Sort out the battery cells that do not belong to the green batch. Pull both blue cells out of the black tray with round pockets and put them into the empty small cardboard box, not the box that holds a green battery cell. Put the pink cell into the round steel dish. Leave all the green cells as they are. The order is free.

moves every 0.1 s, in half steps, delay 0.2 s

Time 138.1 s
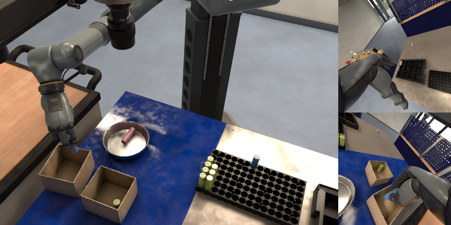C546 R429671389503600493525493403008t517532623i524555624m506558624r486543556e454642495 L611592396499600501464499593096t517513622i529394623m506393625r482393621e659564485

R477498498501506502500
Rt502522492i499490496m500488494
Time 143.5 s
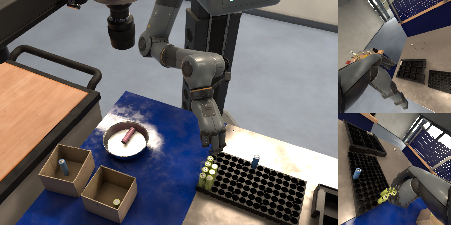C546 R537678393504599488527488405025t517526624i525567625m506567625r487540566e489666494 L611592396499600501464499593096t517513622i529394623m506393625r482393621e659564485

R602502504499498498500
R588502507
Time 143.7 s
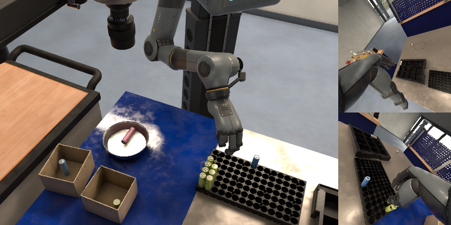C546 R549678393504599487529487405025t517526624i525567625m506567625r487540566e495667491 L611592396499600501464499593096t517513622i529394623m506393625r482393621e659564485

R563502505498498501500
R535500503498498501500e506498486
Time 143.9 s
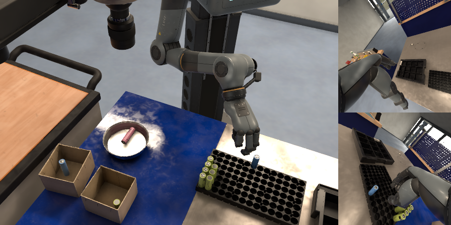C546 R557679394504599488529487405025t517526624i525567625m506567625r487540566e498668489 L611592396499600501464499593096t517513622i529394623m506393625r482393621e659564485

R514500502e493496490
hold
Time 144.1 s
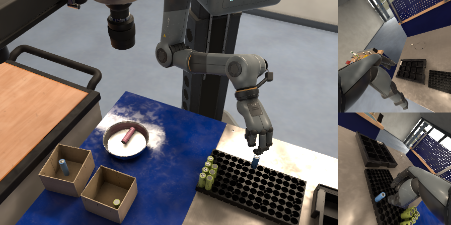C546 R565679394504599487530486406025t517526624i525567625m506567625r487540566e502668486 L612592396499600501464499593096t517513622i529394623m506393625r482393621e659564485

hold
hold
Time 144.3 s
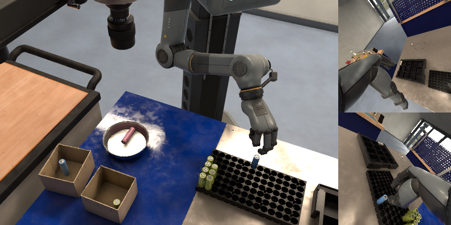C546 R566679394504599487530486406025t517526624i525567625m506567625r487540566e502667486 L612592396499600501464499593096t517513622i529394623m506393625r482393621e659564485

R502516499t500495500i500505500m500505500
R502534499t500492500i501508500m500508500
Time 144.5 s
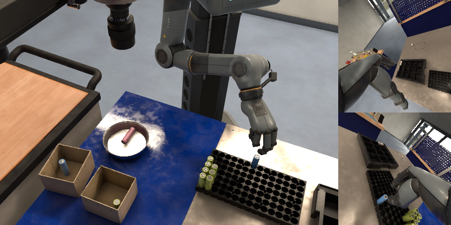C546 R566679394504599487530486406025t517526624i525567625m506567625r487540566e501667486 L611592396499600501464499593096t517513622i529394623m506393625r482393621e659564485

R500556500
R500566500
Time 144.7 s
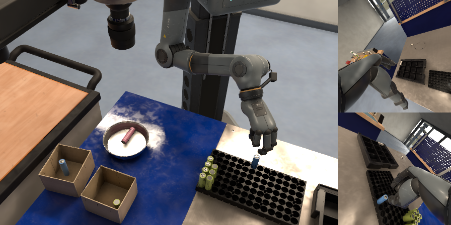C546 R566681394504599487530486406029t516524624i526569625m506570625r487540566e501668487 L612592396499600501464499593096t517513622i529394623m506393625r482393621e659564485

R500558500
R500542500
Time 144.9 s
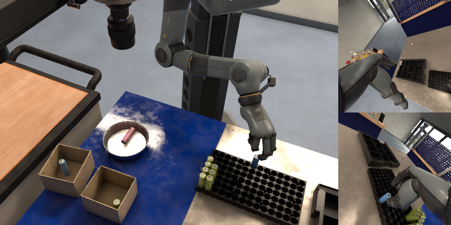C546 R566688394504599487530486406039t516519624i526574625m506575625r487540566e501668489 L611592396499600501464499593096t517513622i529394623m506393625r482393621e659564485

R500522500
hold
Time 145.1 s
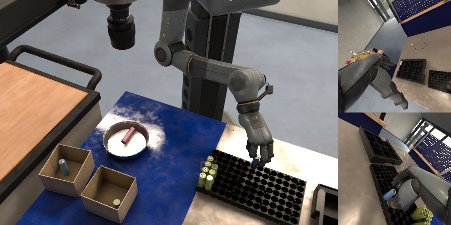C546 R566692394504599487530486406040t516519624i526575625m506575625r487540566e500668490 L611592396499600501464499593096t517513622i529394623m506393625r482393621e659564485

hold
hold
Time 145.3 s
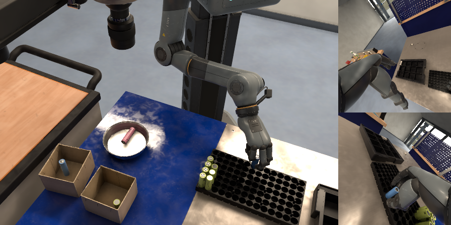C546 R566695394504599487530486406040t516518624i526575625m506575625r487540566e500668490 L611592396499600501464499593096t517513622i529394623m506393625r482393621e659564485

Rt500507500i500495500m500494500
hold
Ri500495500m500494500
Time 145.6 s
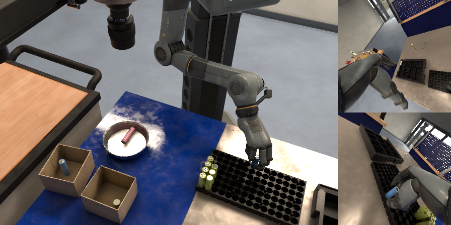C546 R566695394504599487530486406038t516520624i526574625m506574625r487540566e500668490 L611592396499600501464499593096t517513622i529394623m506393625r482393621e659564485

Rt500505500i500495500m500494500
Rt500504500i500495500m500494500
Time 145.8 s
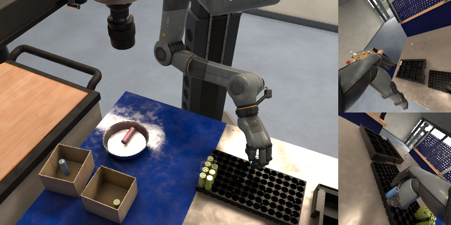C546 R566695394504599487530486406030t516524624i526571625m506570625r487540566e500668490 L611592396499600501464499593096t517513622i529394623m506393625r482393621e659564485

Rt500504500i500495500m500494500
Rt500505500i499495500m500494500
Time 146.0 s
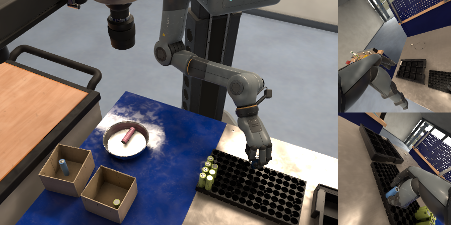C546 R566695394504599487530486406025t517526624i525568625m506567625r487540566e500668490 L611592396499600501464499593096t517513622i529394623m506393625r482393621e659564485

Rt500505500i499495500m500494500
Rt500505500i499495500m500494500
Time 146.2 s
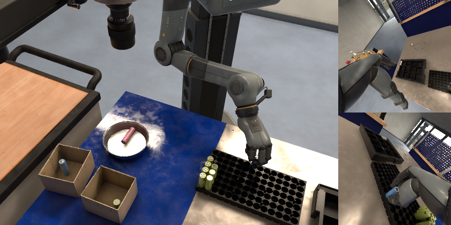C546 R566695394504599487530486406017t517529624i525564625m506562625r487540566e500668490 L611592396499600501464499593096t517513622i529394623m506393625r482393621e659564485

Rt500501500i499494500m500498499
Rt500502500i500499500m500497499
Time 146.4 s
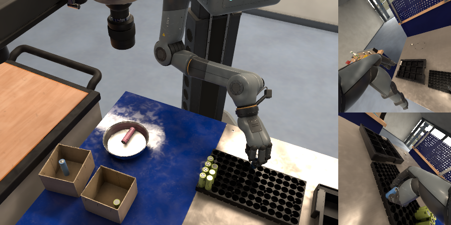C546 R566695394504599487530486406013t517531624i525561625m506560626r487540566e500668490 L611592396499600501464499593096t517513622i529394623m506393625r482393621e659564485

Rt501512496i500495498m500494497r500500499
Rt503522492i499492496m500490495r500500497
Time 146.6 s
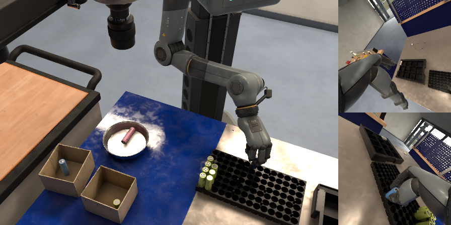C546 R566695394504599487530486406013t516531624i525560625m506559625r487540566e500668490 L611592396499600501464499593096t517513622i529394623m506393625r482393621e659564485

hold
Rt502519494i499491497m500490496r500500497
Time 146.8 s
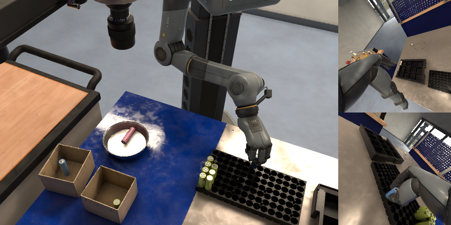C546 R566695394504599487530486406010t517532624i525560625m506559625r487540566e500668490 L611592396499600501464499593096t517513622i529394623m506393625r482393621e659564485

R500494500i499490497r500500497
R500484500
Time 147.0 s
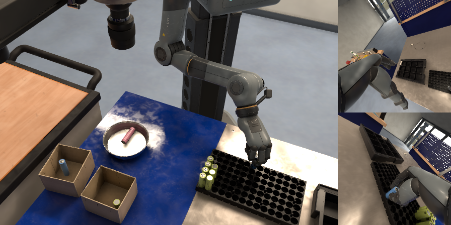C546 R566695394504599487530486406009t517534623i525560624m506559625r487541563e500668490 L611592396499600501464499593096t517513622i529394623m506393625r482393621e659564485

R500470500r500500497
R502458499
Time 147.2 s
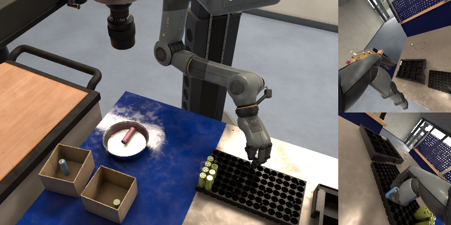C546 R566694394504599487530486406009t517534624i525560625m506558625r487541561e500668490 L611592396499600501464499593096t517513622i529394623m506393625r482393621e659564485

R502450499r500501497
R501452502
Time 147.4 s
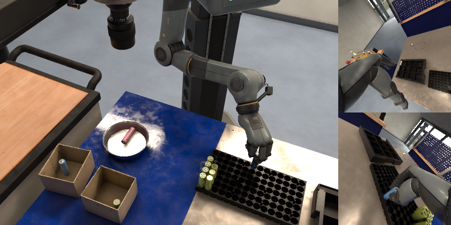C546 R566690394504599487530486406009t517534624i525560625m506558625r487541560e501668489 L611592396499600501464499593096t517513622i529394623m506393625r482393621e659564485

R501464502
Rr500501498
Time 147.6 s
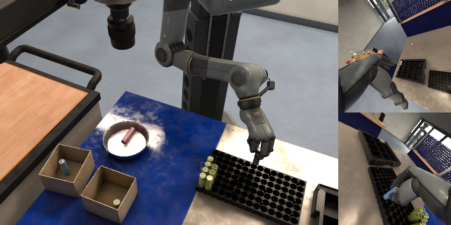C546 R567686394504599487530486406009t517534624i525560625m506558625r487541558e501668488 L611592396499600501464499593096t517513622i529394623m506393625r482393621e659564485

R500496500
hold
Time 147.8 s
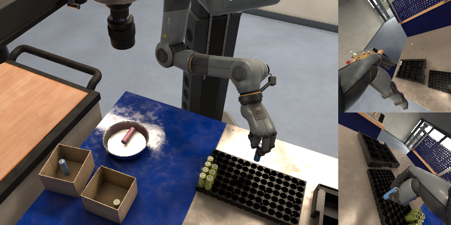C546 R567682394504599487530486406009t517534624i525560625m506558625r487542557e502668487 L611592396499600501464499593096t517513622i529394623m506393625r482393621e659564485

hold
R496476500
R486452498
